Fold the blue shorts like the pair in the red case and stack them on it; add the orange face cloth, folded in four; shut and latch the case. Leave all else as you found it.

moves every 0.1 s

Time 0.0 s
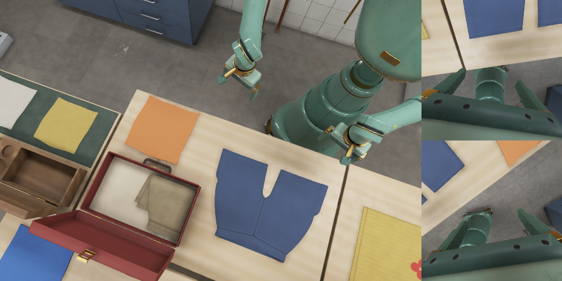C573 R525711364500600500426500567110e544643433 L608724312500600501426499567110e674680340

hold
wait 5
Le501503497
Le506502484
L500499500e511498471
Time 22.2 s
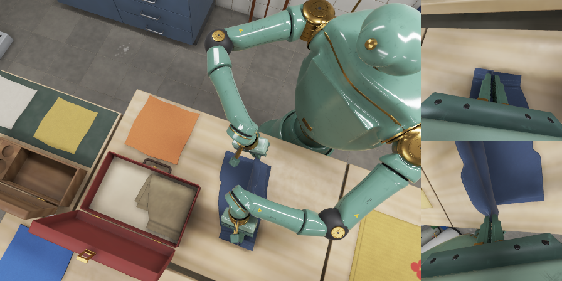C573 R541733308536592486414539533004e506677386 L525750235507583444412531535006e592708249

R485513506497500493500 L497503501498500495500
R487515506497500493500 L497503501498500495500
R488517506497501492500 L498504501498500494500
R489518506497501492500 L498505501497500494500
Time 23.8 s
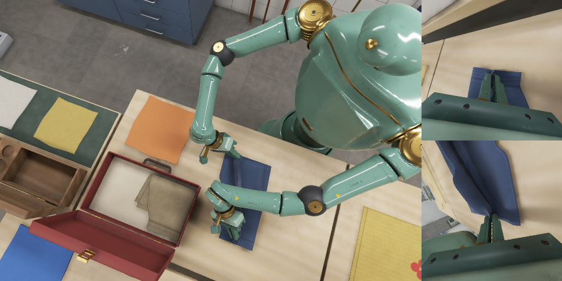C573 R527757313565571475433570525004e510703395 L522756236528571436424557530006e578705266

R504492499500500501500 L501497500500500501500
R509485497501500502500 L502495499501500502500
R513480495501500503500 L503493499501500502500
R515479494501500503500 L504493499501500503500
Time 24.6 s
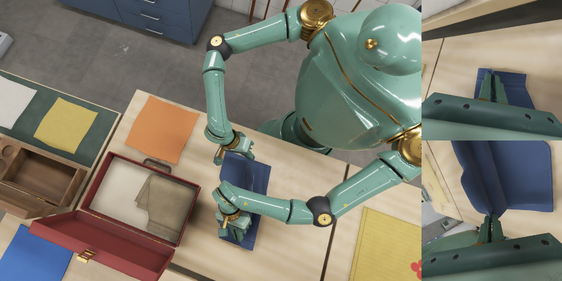C573 R539741308558578477427562528004e507693393 L525751236522575438420550532006e584707258

R523478493501500505500 L507491497501500504500e511498485
R524479492502500505500 L508493497502500504500e510496484
R524481492502500505500 L508494496502500504500e510495484
R523483492502500504500 L509495496501500503500e510495485
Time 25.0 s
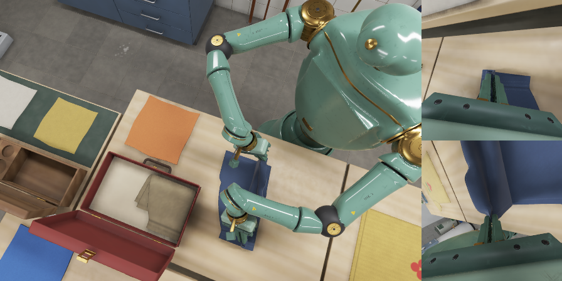C573 R549732305552583479423556530004e506686388 L528748234517578440417544533006e589706251

R521486492502500504500 L509495498501499503500e509495487
R521488492501499504500 L508496499502499503500e509494488
R520489493501500503500 L507497498502500502500e508494489
R517490494501500503500 L506498498501500502500e507495491
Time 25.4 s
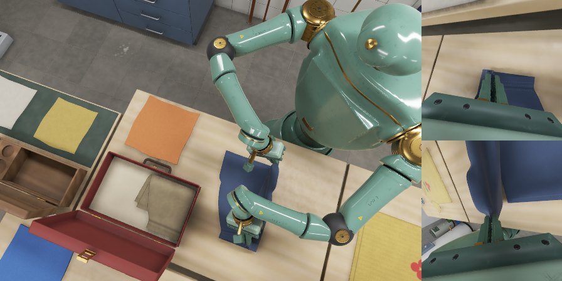C573 R557727301547586482420551531004e508680380 L532747233514580441415540534006e593703246

R509494496 L504498499e504497495
Le501498498
hold
hold
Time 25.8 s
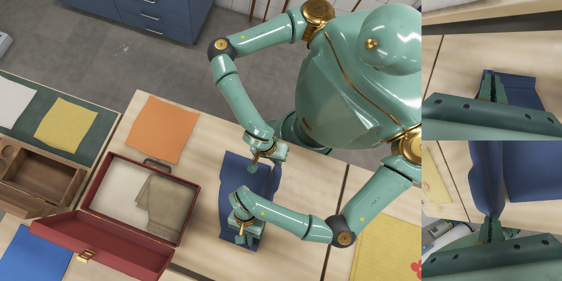C573 R559726301547587482419550531004e508678378 L532746233514580442414540533006e594702244

hold
hold
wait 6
R498500501 L499500501
R495500503 L497500501e496495501
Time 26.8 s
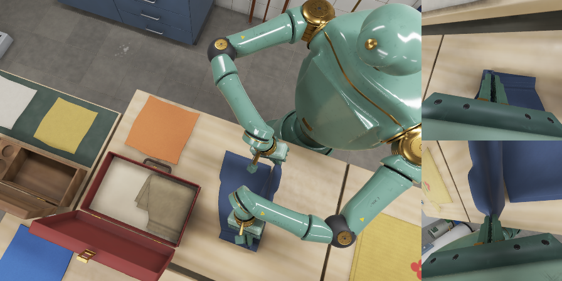C573 R558726301546587482419550531004e508678379 L532746233514580442415540534006e593702244

R492500504 L496500502500500499500e494493501
R492500504 L496499502e494494502
R492500504 L496501502499500499500e495497503
R492502504500500500500 L496501501499500499500e494499505
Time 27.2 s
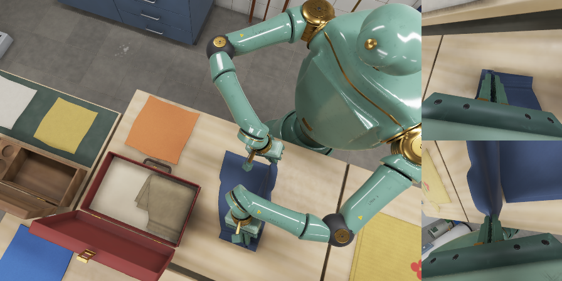C573 R555727302547587482419550531004e507679381 L530747234515579441415541533006e591700245

R492508505500500499500 L496502501499500498500
R492513505499500497500 L496503501499500498500
R491516505499500496500 L495504501499501497500
R488517506498500496500 L495504501499501497500
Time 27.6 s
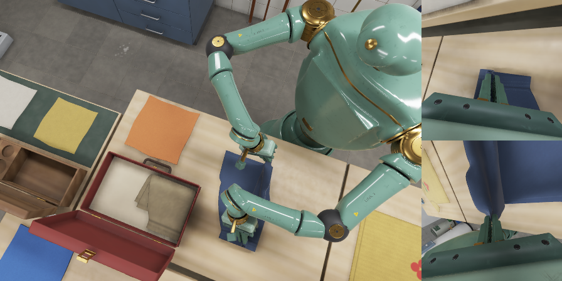C573 R551732304550584481421554530004e507684385 L528749234518578440417545533006e588701249

R485517506498500496500 L495504502498500497500
R483519506498501495500 L495505502498500497500
R482520507498500495500 L494505502498500497500
R481520507498500495500 L493506502499500496500
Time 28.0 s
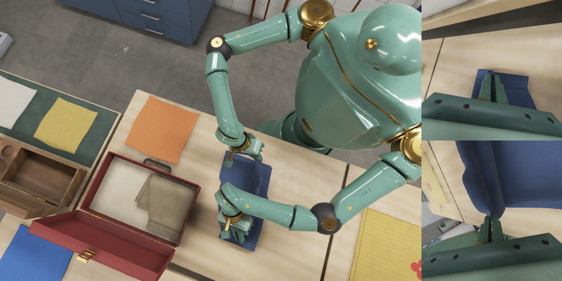C573 R543740307556580478425560528004e507692391 L526751235522576438419550532006e584701254

R482519506498500495500 L494505503499500496500
R482519505498500495500 L495505503498500497500
R483518505498500495500 L496505502498501497500
R484517505498501496500 L496505503499501497500
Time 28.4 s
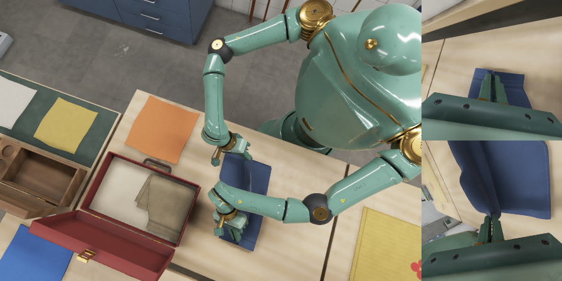C573 R535749309562574476430567526004e509699394 L523754236526573437422555531006e579701260

R486516506499501496500 L497505502499500498500
R487515507499500496500 L497505501499500498500
R488513505498500496500 L498505500499500498500
R491511504499500497500 L498504500499500498500
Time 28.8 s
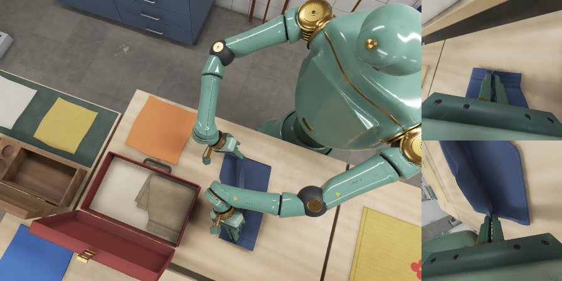C573 R529756312567569474435572525004e510703395 L522756236529571436424558530006e576701266

R495506503
hold
R501499500500500500500
R501499500
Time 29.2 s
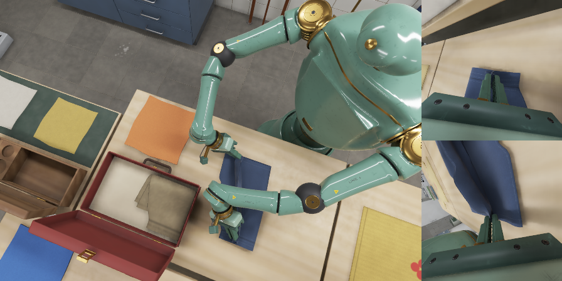C573 R528757312568569474436573525004e511704395 L521757236530570436425559530006e575701268

hold
R500500501500500500522 L501499500500500500520
R500499501
R501497501 L501499501
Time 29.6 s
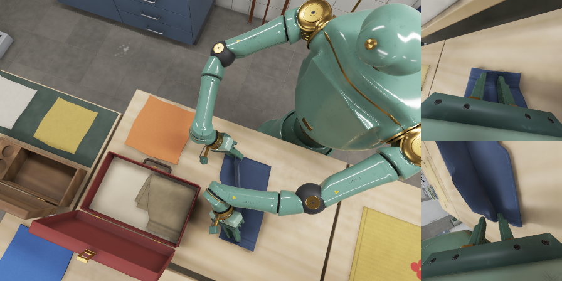C573 R528757313568569474436573525026e511704395 L521757236530570436425559530026e575701267

L500498501
R500498500 L499497501
R499497500
R499497501 L499498501
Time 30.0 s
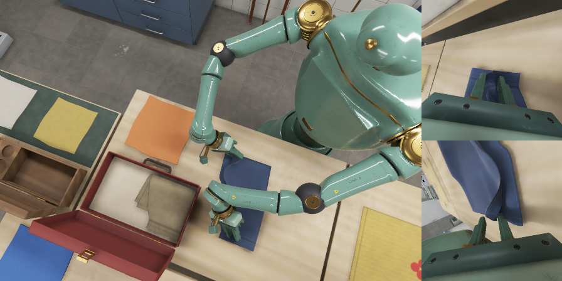C573 R527756313568569474436573525026e510704395 L521756236530570436425559530026e575701267

R497498502500500501500 L497498502501500502500
R494499502501500502500 L494498503502500505500
R491499503501500502500 L492497504502500506500
R490499504501500502500 L492497504502500505500
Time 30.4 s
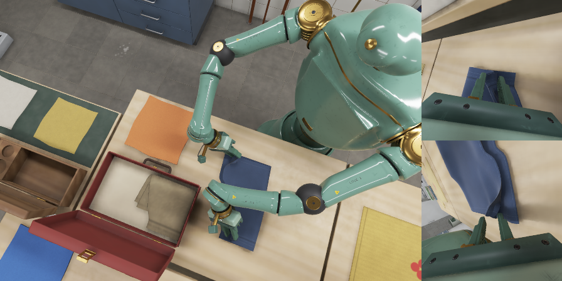C573 R525756313566570474435571525026e510703395 L519755237526573437422554531026e575700267

R488498506501500503500 L490497505502500506500
R488497506501500504500 L489496505502500507500
R487496506502500505500 L489495506503500508500
R486495505502500506500 L490494507503500509500
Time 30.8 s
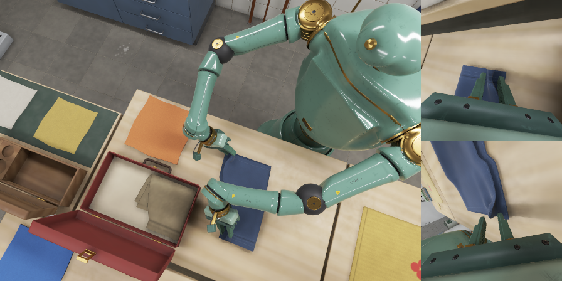C573 R519755316562574476431567527026e509700397 L514754240518578440417545533026e575699266

R486494505502500506500 L490492507503500509500
R488493505503500507500 L491491506504500509500
R492491504503500507500 L493491505504501509500
R495489503503500507500 L496490503503501508500
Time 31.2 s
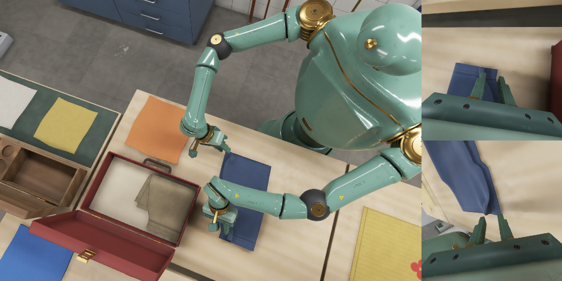C573 R514752318555581479424559529026e507696397 L510750242507583444412531535026e577698262

R497486501503500508500 L500489504502500507500
R498484501503500509500e495481500 L502486505502500506500
R498482501503500508500 L503484505503500506500
R498480501503500508500 L503482506503500506500
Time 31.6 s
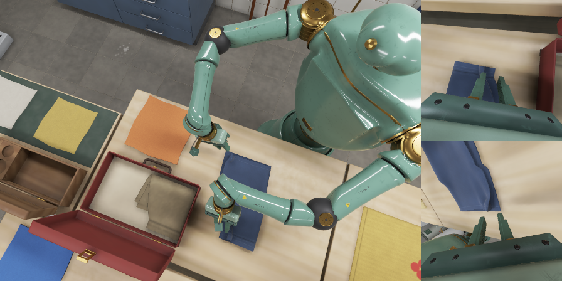C573 R513745318544588482418547532026e505688398 L510744244498585447409520536026e581697255

R498477501503500508500 L504481508502500506500
R498477501503500508500 L504481508502499505500
R499486500 L503488505
R500495500 L501495502500500501500
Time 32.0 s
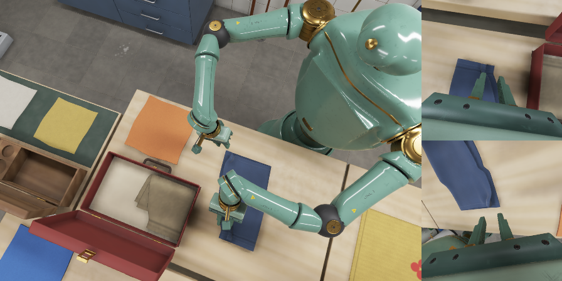C573 R512737319534593486413537533026e504681398 L511737247492586450408513536026e583696251

hold
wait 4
R501499500
hold
hold
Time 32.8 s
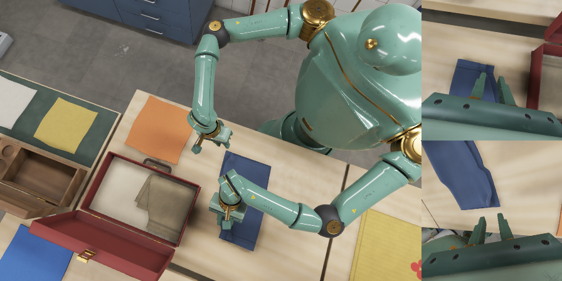C573 R512736319535593486414538533026e504681398 L511737247492586450408513536026e584696251

R500499500
hold
R504501498501500502495 L504501498501500501495
R511504496502500505500 L511504493501500502500
R515506494503499507495 L516507489501500504495
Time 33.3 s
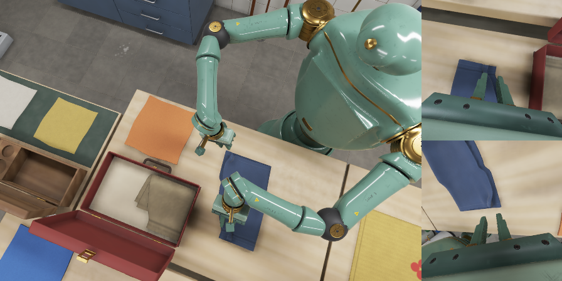C573 R514738317530595488412533534016e504681396 L514738245490586450407510537016e586697249

R516508493503499508500 L515508488502500505500
R515509494503500508495 L513508488502500504495
R514509495502500508500 L511509489502500504500
R512508495502500507497 L510509490502500504497
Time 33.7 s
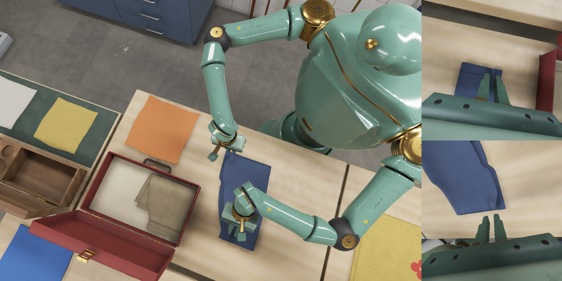C573 R521742315519598492408521535006e505680391 L519742240484587453407503537006e595700242

R513510495503500507500 L510509491501500504500
R513510495503500507497 L510509492501500503497
R512510495502500506500 L510510492e513501492
R511511495502500506500 L509510492
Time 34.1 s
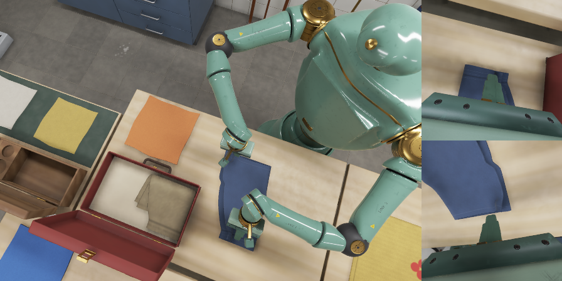C573 R526746312509600496407510536000e506680385 L523747236481587454407499537000e601702238

R511513495502500505500 L509510493
R510513496502500505500 L508511495
R507512497502500506500 L506511496
R504512499501500505500 L503510497
